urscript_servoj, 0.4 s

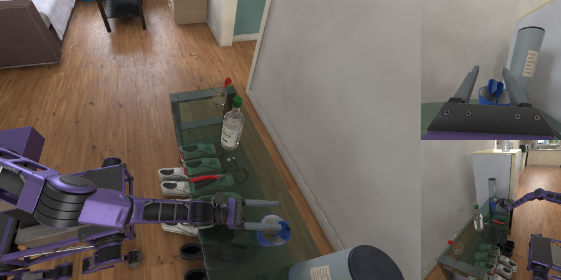R joints 39 91 35 55 -27 -63 155, 803 -318 172, 89 -36 30, -40 -91 9, 55. Torso joints 54. Camera 554 -433 753, 19 57 -80, 97 -25 4
servoj([0.6744, 1.5879, 0.6183, 0.9518, -0.4694, -1.1050, 2.7132])
rq_move(80)
set_torso([0.054])

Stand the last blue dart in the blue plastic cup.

servoj([0.8130, 1.3586, 0.6346, 1.4350, -0.4181, -1.2958, 2.6068])
rq_move(32)
